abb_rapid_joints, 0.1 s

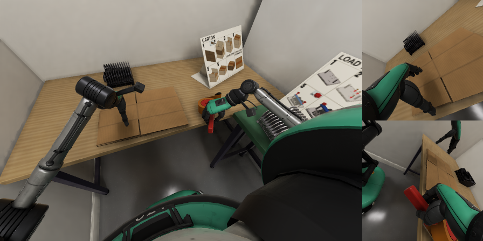R joints -8 53 10 111 85 -77 -58, 376 -318 858, 0 -1 -100, 39 92 -1, 16, tips 15 29 124, 19 61 126, 3 59 124, -12 57 120, -27 56 109. L joints 41 19 -44 109 13 -95 47, 506 46 934, 0 0 -100, -100 0 0, 96, tips 15 12 123, 21 -106 124, 4 -106 125, -13 -107 122, -28 -104 102. Torso joints 285. Base. Camera 107 -30 1332, 55 -26 -79, -39 -92 3
T_ROB_R: MoveAbsJ [-8.5,52.9,9.8,111.0,84.5,-76.5,-58.3], vmax, fine, tool0;
T_ROB_R: g_MoveTo 15.6;
T_ROB_R: Set_thumb [15.0,29.4,123.9];
T_ROB_R: Set_index [19.5,61.3,126.2];
T_ROB_R: Set_middle [3.4,58.8,124.4];
T_ROB_R: Set_ring [-11.8,57.5,120.0];
T_ROB_R: Set_little [-27.2,55.6,109.1];
T_ROB_L: MoveAbsJ [41.0,18.9,-43.8,109.1,13.1,-95.1,46.7], vmax, fine, tool0;
T_ROB_L: g_MoveTo 96.0;
T_ROB_L: Set_thumb [15.1,12.0,123.1];
T_ROB_L: Set_index [21.1,-105.7,124.2];
T_ROB_L: Set_middle [4.0,-106.2,125.3];
T_ROB_L: Set_ring [-12.6,-106.9,121.5];
T_ROB_L: Set_little [-28.1,-104.4,102.2];
Set_torso [284.9];
Set_base [0.0,0.0,0.0];

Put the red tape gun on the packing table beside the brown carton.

T_ROB_R: MoveAbsJ [-9.2,51.7,8.7,109.8,84.0,-75.3,-59.7], vmax, fine, tool0;
T_ROB_R: g_MoveTo 0.7;
T_ROB_R: Set_thumb [18.6,70.6,103.9];
T_ROB_R: Set_index [19.8,32.7,112.7];
T_ROB_R: Set_middle [4.4,45.9,118.5];
T_ROB_R: Set_ring [-11.9,56.8,120.1];
T_ROB_R: Set_little [-27.2,53.6,108.0];
Set_base [-0.2,0.0,0.0];
